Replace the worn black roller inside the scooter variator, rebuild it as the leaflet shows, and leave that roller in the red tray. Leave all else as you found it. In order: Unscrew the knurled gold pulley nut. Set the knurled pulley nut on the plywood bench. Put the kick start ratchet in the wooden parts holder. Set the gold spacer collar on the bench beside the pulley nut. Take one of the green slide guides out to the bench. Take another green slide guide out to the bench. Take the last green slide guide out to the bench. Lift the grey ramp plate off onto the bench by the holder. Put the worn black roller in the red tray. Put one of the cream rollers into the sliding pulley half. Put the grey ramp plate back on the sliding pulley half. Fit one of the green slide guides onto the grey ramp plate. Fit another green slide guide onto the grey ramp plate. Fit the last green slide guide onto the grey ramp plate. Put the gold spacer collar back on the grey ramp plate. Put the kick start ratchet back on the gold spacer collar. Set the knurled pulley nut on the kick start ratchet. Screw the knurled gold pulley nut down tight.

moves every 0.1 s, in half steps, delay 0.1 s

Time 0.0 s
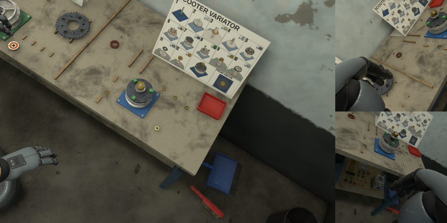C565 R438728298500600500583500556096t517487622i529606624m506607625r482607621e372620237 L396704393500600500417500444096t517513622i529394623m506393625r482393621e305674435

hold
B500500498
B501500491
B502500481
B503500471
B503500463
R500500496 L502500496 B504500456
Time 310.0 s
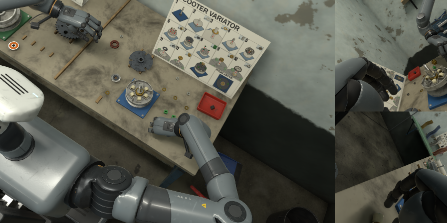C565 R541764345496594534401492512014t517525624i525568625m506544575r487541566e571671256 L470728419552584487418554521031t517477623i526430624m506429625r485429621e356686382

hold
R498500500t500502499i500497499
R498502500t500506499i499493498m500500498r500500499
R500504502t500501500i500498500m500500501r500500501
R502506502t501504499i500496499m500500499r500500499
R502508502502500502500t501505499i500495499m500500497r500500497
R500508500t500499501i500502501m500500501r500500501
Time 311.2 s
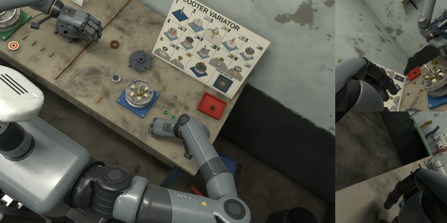C565 R541768345495594534401490512010t517527624i525565625m506544575r487541567e572673257 L470728419552584487418554521031t517477623i526430624m506429625r485429621e356686382

R500504500
R500504500
hold
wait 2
Rt500507499i500496500
hold
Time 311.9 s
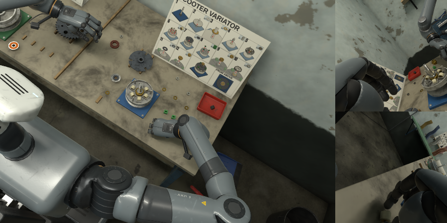C565 R541769345495594534401490512010t517527624i525565625m506544575r487541567e572674258 L470728419552584487418554521031t517477623i526430624m506429625r485429621e356686382

Ri500496500
Rt500504500i500496500
Ri500495500
Rt500501500i500498499
Rt501504498i500495498m500500498r500500498
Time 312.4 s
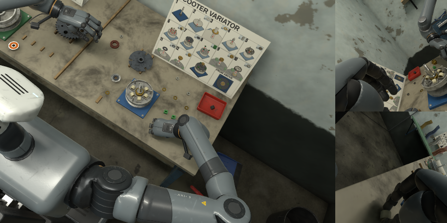C565 R541769345495594534401490512002t517534624i525561625m506544575r487541567e572674258 L470728419552584487418554521031t517477623i526430624m506429625r485429621e356686382

Rt501508497i499493497m500500497r500500497
hold
Rt501508498i499492498m500500497r500500497
Rm500500497r500500497
Rm500500497
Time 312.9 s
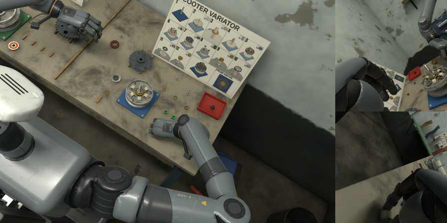C565 R541769345495594534401490513000t516535623i525560625m506544572r487541563e572674258 L470728419552584487418554521031t517477623i526430624m506429625r485429621e356686382

Ri499492497m500500497r500500497
hold
Rm500500497r500501497
hold
Rm500500497r500501498
R500494500e500488500
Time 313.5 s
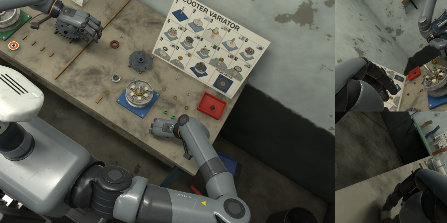C565 R541769345495594534401490512000t516535623i525559625m506544566r487542558e572674258 L470728419552584487418554521031t517477623i526430624m506429625r485429621e356686382

R500484498
R500472500t503508498m500501498r500501499
R498460502
R497450510500502500500
R496446522500506498500
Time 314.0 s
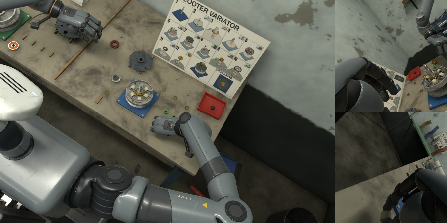C565 R541762345495594534401490513001t516535623i525559625m506545563r486543557e571670256 L470728419552584487418554521031t517477623i526430624m506429625r485429621e356686382

R493446534500508500500
R493446542500510500500
R492448546500512500500
R494448548500512500500
R494448548500512500500e502486520
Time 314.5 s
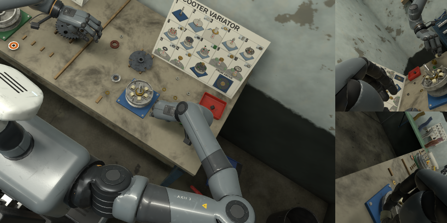C565 R539747355499594534403491522001t517535623i525559625m506545563r486543556e571666257 L470728419552584487418554521031t517477623i526430624m506429625r485429621e356685382

R494450546500512500500
R488454547500510500500
R482462549500508500500
R474474550502506500500
R466486551
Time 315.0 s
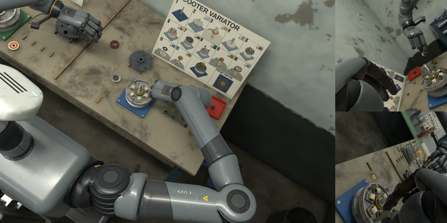C565 R536735369502594534405491531001t517535623i525559625m506545563r486543556e572664264 L470728419552584487418554521031t517477623i526430624m506429625r485429621e356685382

R460494553
R458496553
R458496553e499502560
R458494553
R463502541
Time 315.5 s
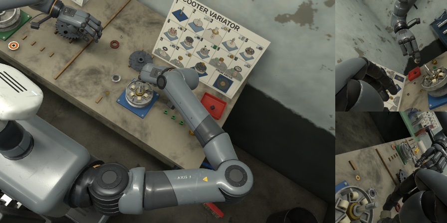C565 R525734383503594534405491531001t517535623i525559625m506545563r486543556e573666279 L470728419552584487418554521031t517477623i526430624m506429625r485429621e356685382

R474516526
R487522513
R496524502
R498518496
hold
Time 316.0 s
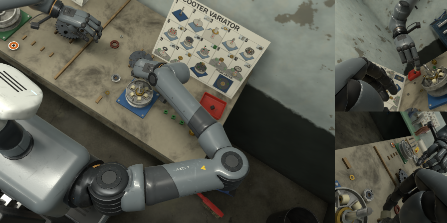C565 R520738388503594534405491531001t517535623i525559625m506545563r486543556e572669287 L470728419552584487418554521031t517477623i526430624m506429625r485429621e356685382

hold
hold
R500502500
R502506500
R500508500
R500510500
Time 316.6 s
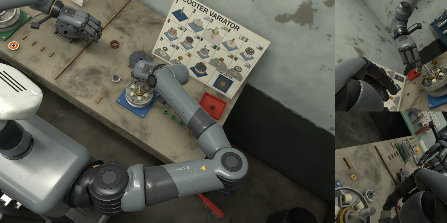C565 R520739388503594535405491531001t517535623i525559625m506545563r486543556e572670287 L470728419552584487418554521031t517477623i526430624m506429625r485429621e356685382

R500510500
R500510500
R498510500
R498512500
R500512500
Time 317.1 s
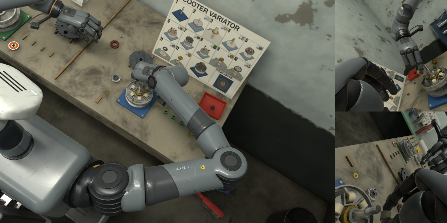C565 R520742388503594535405491531001t517535623i525559625m506545563r486543556e572671288 L470728419552584487418554521031t517477623i526430624m506429625r485429621e356685382

R500512500
R500510500
R500510500
R500510500
R500510500
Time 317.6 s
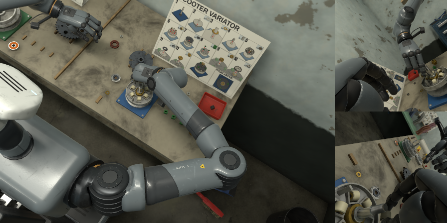C565 R520745388503594535405491531001t517535623i525559625m506545563r486543556e572672288 L470728419552584487418554521031t517477623i526430624m506429625r485429621e356685382

R502510500e500498506 Le500502500
R502510500
R500510500
R498512498
R500510498
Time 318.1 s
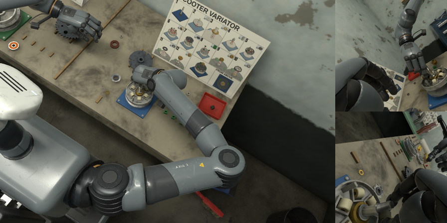C565 R520748388503594535405491531001t517535623i525559625m506545563r486543556e572673289 L470728419552584487418554521031t517477623i526430624m506429625r485429621e356685382

R500508500
hold
hold
hold
R500500500500500502500
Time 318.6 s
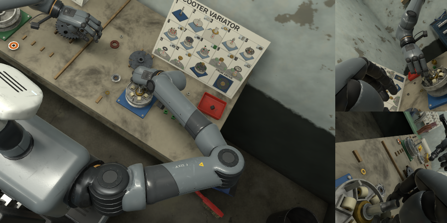C565 R520750388503594535405491531001t517535623i525559625m506545563r486543556e572674290 L470728419552584487418554521031t517477623i526430624m506429625r485429621e356685382

R502502498500500506500
R504504498499500508500
R504506500499500508500
R502506500499500508500
R502504500501500508500
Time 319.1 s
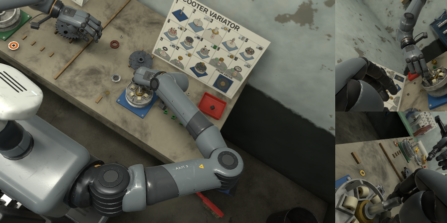C565 R520751388497594534406486531001t517535623i525559625m506545563r486543556e572676289 L470728419552584487418554521031t517477623i526430624m506429625r485429621e356685382

R502502500
R502502498500500502500
R500500500
hold
hold
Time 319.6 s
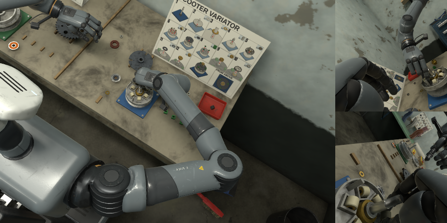C565 R521752388494594535407483531001t517535623i525559625m506545563r486543556e572678288 L470728419552584487418554521031t517477623i526430624m506429625r485429621e356685382

hold
R500502500
hold
R500504500
R500504500
R500504498
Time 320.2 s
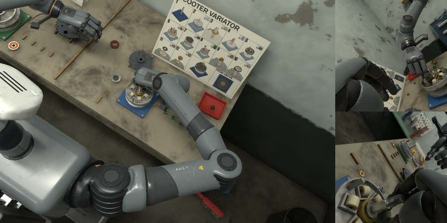C565 R521752388494594534407483531001t517535623i525559625m506545563r486543556e572679288 L470728419552584487418554521031t517477623i526430624m506429625r485429621e356685382

hold
R500502500
R500504500
R500504500
R500504500
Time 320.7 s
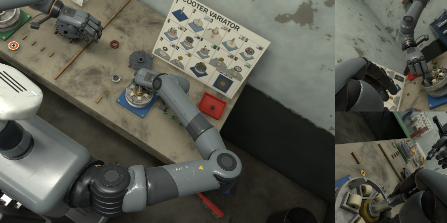C565 R521753388494594534407483531001t517535623i525559625m506545563r486543556e572679288 L470728419552584487418554521031t517477623i526430624m506429625r485429621e356685382

hold
R500502500
R500502500
R500504500
hold
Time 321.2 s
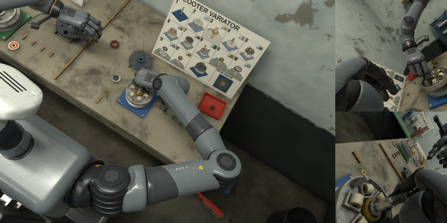C565 R521754388494594534407483531001t517535623i525559625m506545563r486543556e572680288 L470728419552584487418554521031t517477623i526430624m506429625r485429621e356685382

R500500500
hold
hold
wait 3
Ri499493498
Rt501503499i500497499
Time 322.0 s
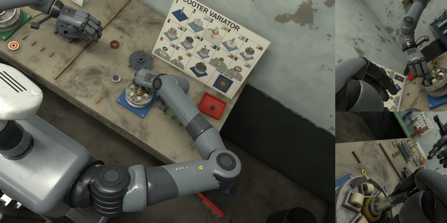C565 R521754388494594534407483531001t516535623i525559625m506545563r486543556e572680289 L470728419552584487418554521031t517477623i526430624m506429625r485429621e356685382

R498500498t500499500i500500499
Ri500501500
Rt500498500i500501500
Ri500502500
hold
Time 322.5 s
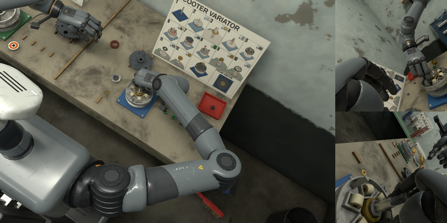C565 R520754388494594534407483531003t516534623i525561625m506545563r486543556e572680288 L470728419552584487418554521031t517477623i526430624m506429625r485429621e356685382

Rt501498500
hold
hold
Rt501497501
Ri500501501
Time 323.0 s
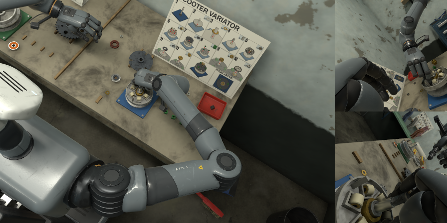C565 R520754388494594534407483531004t516533623i525562624m506545563r486543556e572680288 L470728419552584487418554521031t517477623i526430624m506429625r485429621e356685382

R502500500t502498501
R502498500
R500494500
R500490500
R500488500
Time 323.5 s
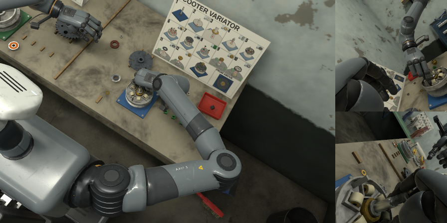C565 R521754388494594534407483531006t517532623i525562625m506545563r486543556e572680288 L470728419552584487418554521031t517477623i526430624m506429625r485429621e356685382

R500484500t499500500
R500480500t499501500
R500476500t499500500i500499500m500499503r500499503
R498474498
R498470500m500499504r500499504
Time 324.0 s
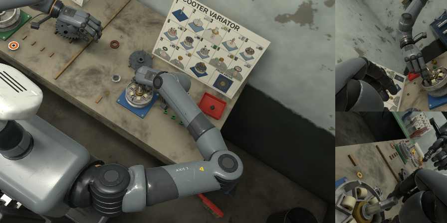C565 R521749388494594535407483531005t517531624i525562625m506545564r486542557e572678287 L470728419552584487418554521031t517477623i526430624m506429625r485429621e356685382

R500464502t500499500i500501500m500500506r500499505
R500460500m500500506r500499505
R500462500m500500506r500499505
R500464500m500500504e500478498
R500466500r500500502
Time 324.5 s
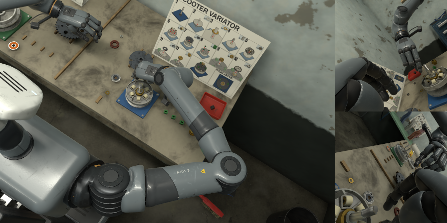C565 R520739388494594535407483531006t517530624i525563625m506544572r487541564e573674286 L470728419552584487418554521031t517477623i526430624m506429625r485429621e356685382

R500476500r500500501
R500484500m500500501
hold
hold
hold
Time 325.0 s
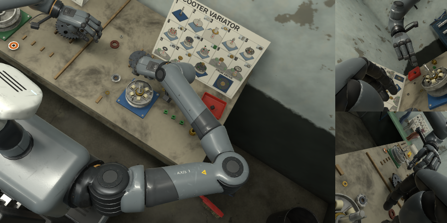C565 R521734388494594535407483531006t517531624i525563625m506544575r487540566e573670285 L470728419552584487418554521031t517477623i526430624m506429625r485429621e356685382

Rt500498500i500503500m500500501
Rt500488502i501514502m500501513
Rt500473502i502527502m500516535
Rt500463499i503536499m500547546
Rt500468496m500559535
Ri502517496m500543514
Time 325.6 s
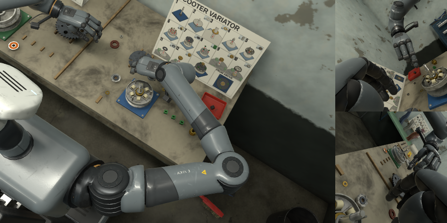C565 R521734388494594534407483531051t517506626i527589627m506558610r487540566e573671285 L470728419552584487418554521031t517477623i526430624m506429625r485429621e356685382

Rm500524501
hold
hold
R500500504500504500500t500511502i499494501m500492500
R499502508500510502500i499489501m500488500
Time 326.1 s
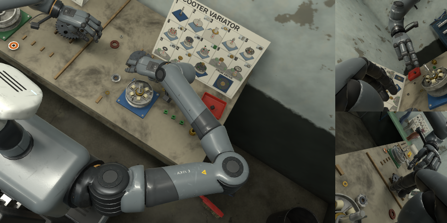C565 R521734388494594534407483531096t517487622i529605624m506606625r487540566e573671285 L470728419552584487418554521031t517477623i526430624m506429625r485429621e356685382

R497502514500518504500t500510502i500499500m500499500
R497502518498522504500t500503500i500502499m500499500
R498504522498528504500t500501500i500498499m500497500
R500506524498532506500i500495500m500495500
R498506524500532506500i500496500m500496500e495480514
